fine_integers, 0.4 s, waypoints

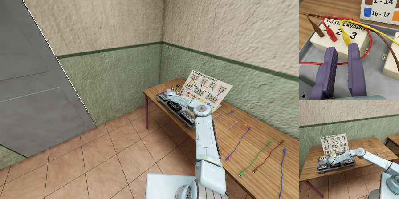R 895 -30 126, 87 -36 -33, -39 -92 0, 16. Base. Camera 25 190 741, 76 5 -65, 6 -100 0
89528,-3011,12624,23455,-4732,16629,1608,0,0,0

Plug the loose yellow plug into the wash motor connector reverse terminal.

88696,-2715,13457,23456,-4751,16612,1607,-3,-1,4
